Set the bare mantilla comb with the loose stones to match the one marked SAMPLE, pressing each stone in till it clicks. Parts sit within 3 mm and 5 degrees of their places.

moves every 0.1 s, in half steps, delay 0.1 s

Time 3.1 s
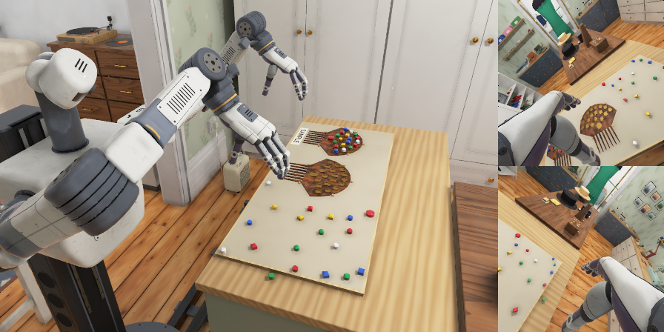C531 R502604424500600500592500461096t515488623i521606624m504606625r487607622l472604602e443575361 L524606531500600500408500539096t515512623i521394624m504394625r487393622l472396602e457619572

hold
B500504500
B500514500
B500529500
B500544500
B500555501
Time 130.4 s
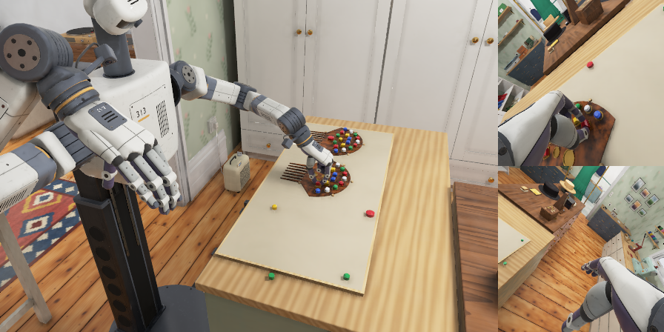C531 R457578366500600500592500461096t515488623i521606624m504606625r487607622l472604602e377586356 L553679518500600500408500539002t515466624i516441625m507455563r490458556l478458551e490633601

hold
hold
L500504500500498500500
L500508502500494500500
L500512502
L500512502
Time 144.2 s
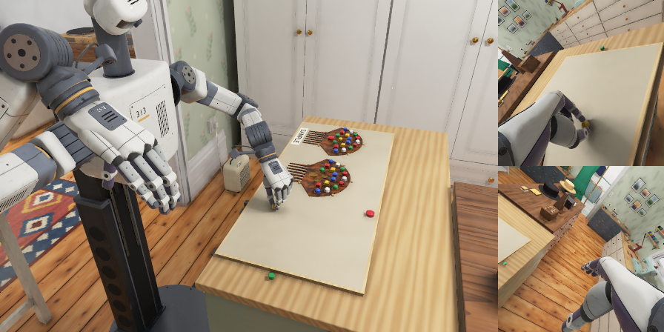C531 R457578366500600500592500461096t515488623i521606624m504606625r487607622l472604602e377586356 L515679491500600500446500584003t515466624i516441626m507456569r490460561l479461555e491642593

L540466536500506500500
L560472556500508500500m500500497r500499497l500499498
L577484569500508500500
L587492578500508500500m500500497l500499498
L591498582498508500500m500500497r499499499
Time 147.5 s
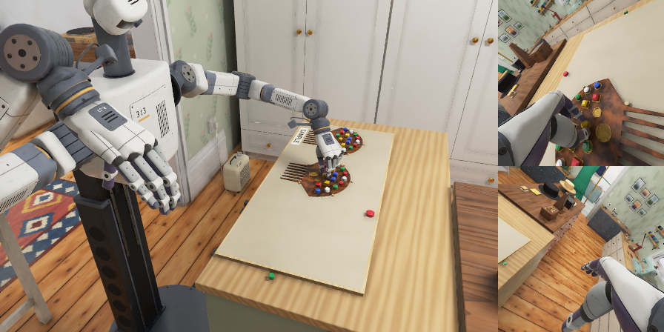C531 R457578366500600500592500461096t515488623i521606624m504606625r487607622l472604602e377586356 L561679533500600500462500593005t515468624i516439625m507455563r490457556l478458551e490623606

L496450490502500500500t500505500i499494500m500500502r500502502l500501501
L483460467504496496500m500502507r500501504l501503503
L469476439508494490500m500501504r500503505l500501504
L454490412511490484500i500499500m499501506r500501506l500501503
L448496396513490481500m499500505
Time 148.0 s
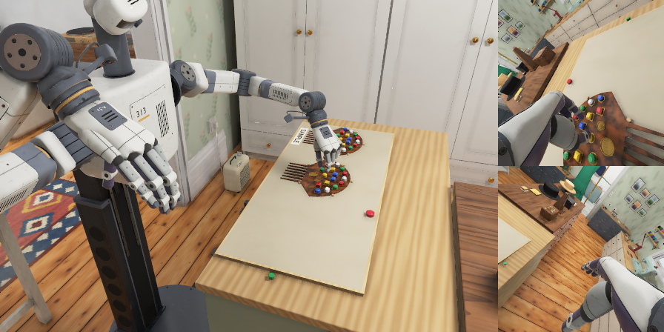C531 R457578366500600500592500461096t515488623i521606624m504606625r487607622l472604602e377586356 L555671521507600506458498591012t515472624i515433626m506457570r490460562l478460555e491622605

L443500388513490481500m500500505r500499503l500500503
L443500388513490481500r500500502
L443500386513488479500m500500502r500500502l501499503
L443500386513488479500r500500502l501500502e544564402
L445500386513488479500
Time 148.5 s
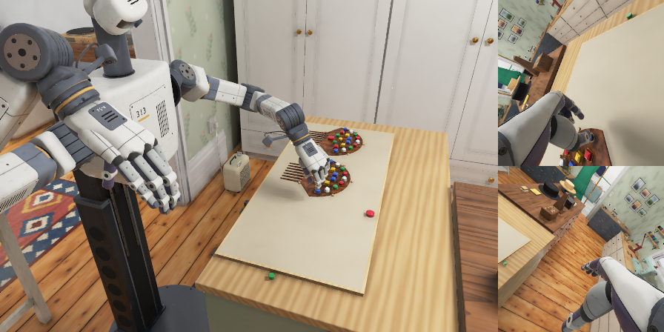C531 R457578366500600500592500461096t515488623i521606624m504606625r487607622l472604602e377586356 L543671498520597516450496587012t515473624i515433626m506457574r490460565l478460559e499636590

L445500386513488479500
L443500386513488479500l500501501
L443500388515488479500
L443502388515490479500
L443502388515490479500
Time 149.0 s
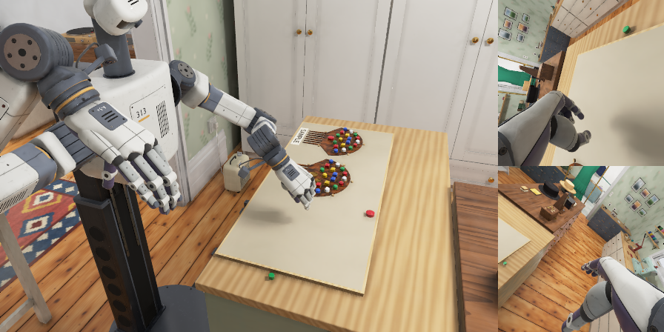C531 R457578366500600500592500461096t515488623i521606624m504606625r487607622l472604602e378586356 L531671472533590529442495581012t515473624i515433626m506457574r490460566l478461560e507648557

L443502386513490481500e502514346
L443502386513488481500
L445502386513488479500
L443504388515488479500
L443502388513490479500e462480355
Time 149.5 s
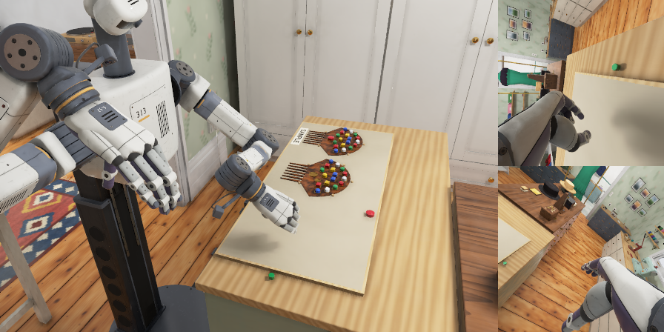C531 R457578366500600500592500461096t515488623i521606624m504606625r487607622l472604602e378586356 L518671446543580542433497575012t515473624i515433626m506457574r490460566l478461560e503650521

L443502388513490481500e466456357
L446502392513490479500e466436359
L450508398515488479500e451442368
L461520422509492486500e444470404
L476522453504496494500e458492448
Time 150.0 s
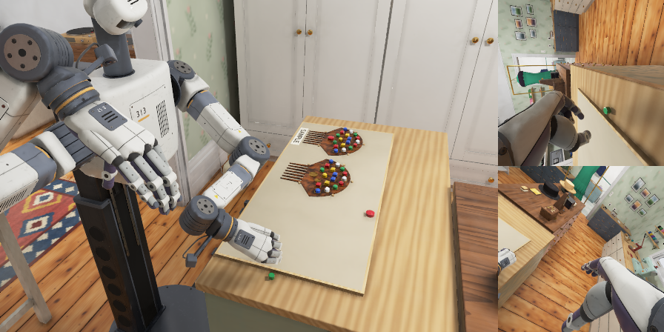C531 R457579366500600500592500461096t515488623i521606624m504606625r487607622l472604602e377586356 L506673421551566555427500568012t515473624i515433626m506457574r490460566l478461560e493639490

L493516486500500498500
hold
hold
L500500500
hold
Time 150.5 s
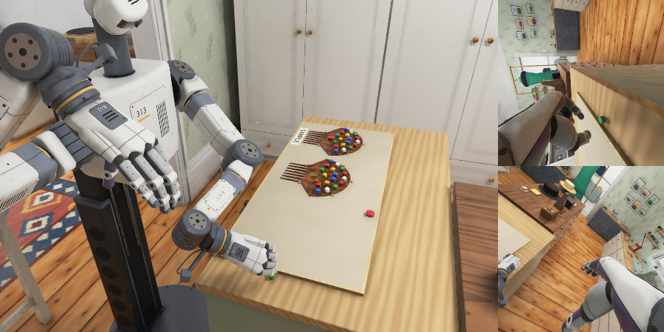C531 R457578366500600500592500462096t515488623i521606624m504606625r487607622l472604602e377586356 L506674421551566555427500568012t515473624i515433626m506457574r490460566l478461560e491640489

hold
L506510506
L513522513
L517528515
L513522513
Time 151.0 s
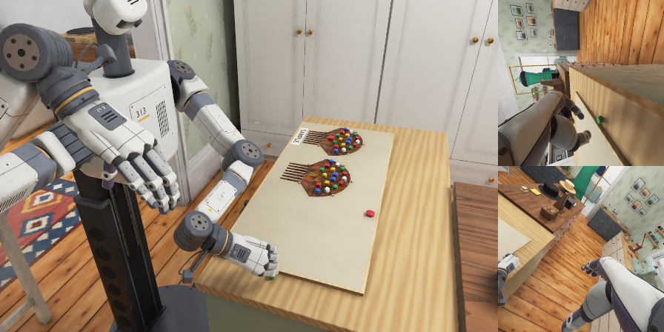C531 R457578366500600500592500461096t515488623i521606624m504606625r487607622l472604602e377586356 L507677422551566555427500568012t515473624i515433626m506457574r490460566l478461560e492641491

L506514508
L504508504t500495500i500505500
L502504502
L502502502t500495500i500506500
Lt500495500i501506500
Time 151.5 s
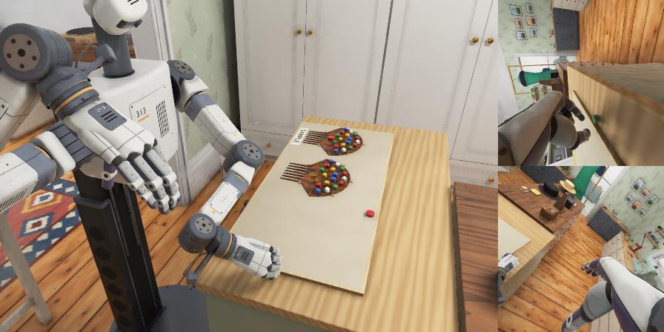C531 R457578366500600500592500461096t515488623i521606624m504606625r487607622l472604602e377586356 L508679423551566555427500568005t515468624i515438626m506457574r490460566l478461560e492642492

Lt500495500i501506500
Lt500495500i501506500
Lt500495500i501506500
Lt500495500i501506500
Lt500511500i499488499
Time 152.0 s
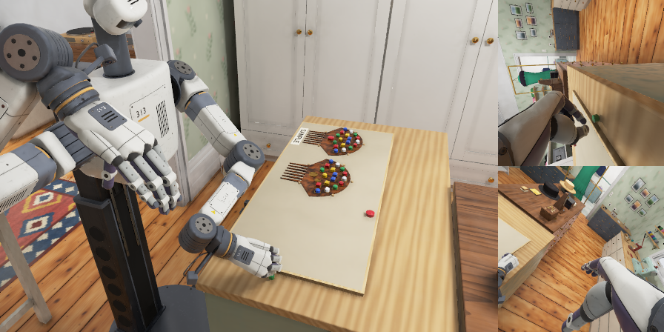C531 R457578366500600500592500461096t515488623i521606624m504606625r487607622l472604602e377586356 L508679424551566555427500568000t515461625i517447626m506457574r490460566l478461560e492642492

hold
Li498488499
hold
hold
hold
L500508498
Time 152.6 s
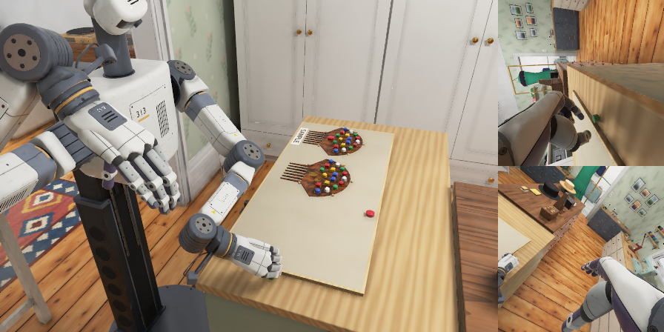C531 R457578366500600500592500461096t515488623i521606624m504606625r487607622l472604602e377586356 L508679424551566555427500568012t515473625i515434625m506456574r490460566l478461560e492642492

L498522494502498500500
L496534490
L496532490e488500489
L496524492e498492490
L498514496e504488492
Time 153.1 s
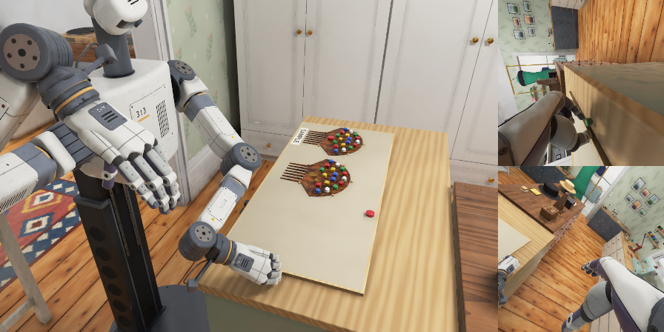C531 R457578366500600500592500461096t515488623i521606624m504606625r487607622l472604602e377586356 L508684422551565556426499567012t515473625i515434625m506456574r490460566l478461560e490642490

L500508498t500494500i501504500e504492496
hold
L500502498t500494500i500504500
Lt500495500i500505500
Lt500495500i500505500
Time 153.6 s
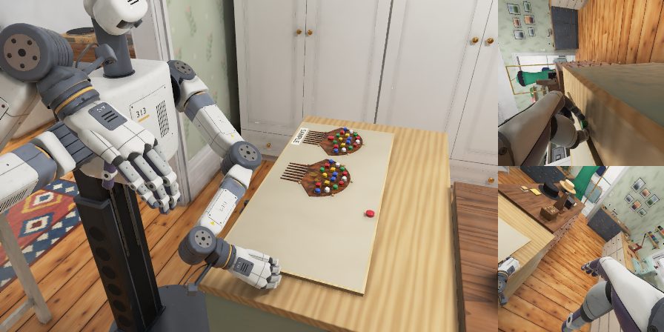C531 R457578366500600500592500461096t515488623i521606624m504606625r487607622l472604602e377586356 L508686422551565556426500567005t515467625i515437626m506456574r490460566l478461560e490641489

Lt500499500i500502500
Lt501494498i501507498m500500499r500500499l501500499
L500500502t501489496i502512496m500500497r500500497l501500497
L500492502t502485494i503515494
L500478500m500500497r500500497l501500497
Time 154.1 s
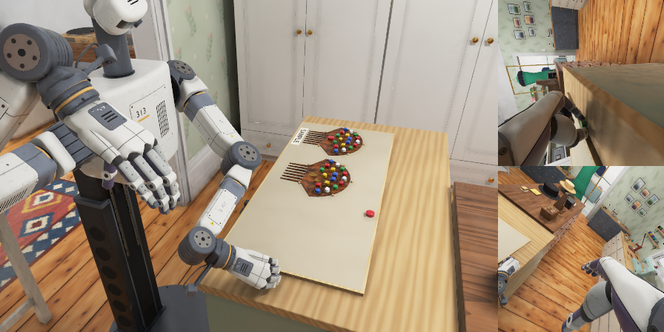C531 R457578366500600500592500461096t515488623i521606624m504606625r487607622l472604602e377586356 L507686422551565556426500567002t515465624i516440625m506456572r490460564l479461557e490641489

L502452500t501490497i501509497m500500497r500500497l501499497
L502434502498500502500t501494499i500505499m500500497r500500497
L504434510492500506500m500500497r500500497l500500498
L509448518485500515500i501506498m500500497r500499498l500499498
L511468520477500521500t501493498i501507498m500500497r500499498e544490542
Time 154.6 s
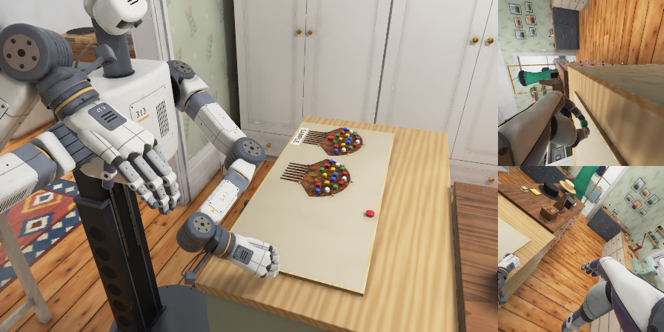C531 R457578366500600500592500461096t515488623i521606624m504606625r487607622l472604602e377586356 L508674422549569554426500568002t515465625i515439626m506456568r490460560l479460554e495638492

L511482518473500525500l500499499e548486546
L509490514469500527500i501506498r500499499e548484548
L509494514469498529500t501494498e544490552
L509494514469498529500e542490556
L509494516469500529500e539492560
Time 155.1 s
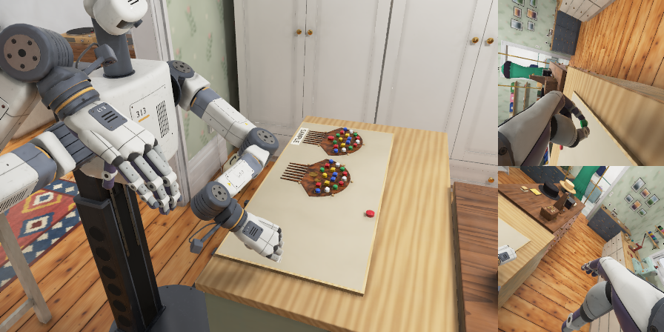C531 R457578366500600500592500461096t515488623i521606624m504606625r487607622l472604602e377586356 L510671426530589533426500567002t515465624i516439625m507456565r490459558l479459553e506635504

L509496518469500529500e531504567
L511496518469500529500
L511498518469500529500
L511498518469500529500
L511500520469500527500
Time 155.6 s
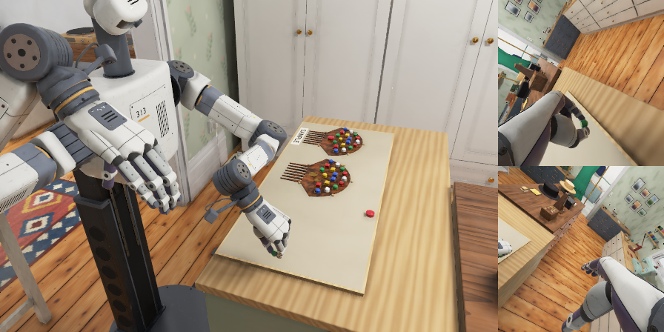C531 R457578366500600500592500461096t515488623i521606624m504606625r487607622l472604602e377586356 L511671428510599512426500568002t515465624i516439625m507456565r490459558l479459553e511639520

L511500520469500527500e493540572
L511502520469500529500
L511502518469500529500
L511502518469500529500
L509504518469498527500
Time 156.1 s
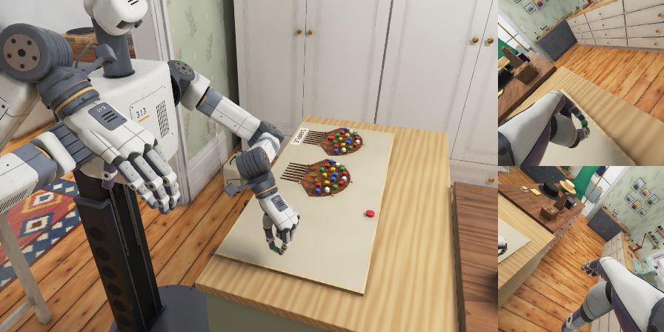C531 R457578366500600500592500462096t515488623i521606624m504606625r487607622l472604602e377586356 L512671432487598487427499568002t515465624i516439625m507456565r490459558l479459553e509647536

L509504516469498527500
L509506514469500527500
L509506514467500529500
L509508516469500529500
L511514520471500527500
